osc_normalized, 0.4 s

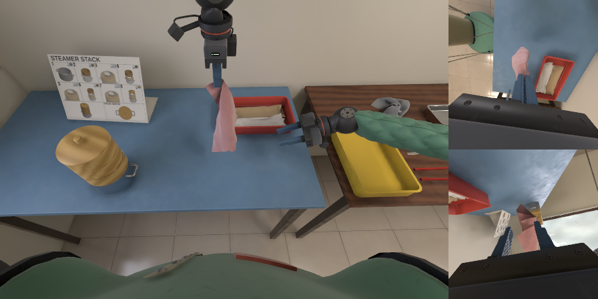R 578 -207 192, 0 91 -42, -100 0 0, 45. L 581 16 423, 0 0 -100, 100 0 0, 2. Base. Head 0 55. Camera 135 -4 753, 57 0 -82, 0 -100 0

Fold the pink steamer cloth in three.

[-0.024, 0.062, 0.046, 0.016, 0.029, 0.000, 0.13, -0.004, -0.003, 0.004, 0.001, 0.001, -0.095, 1.00, 0.000, 0.000, 0.000, 0.000, 0.000]
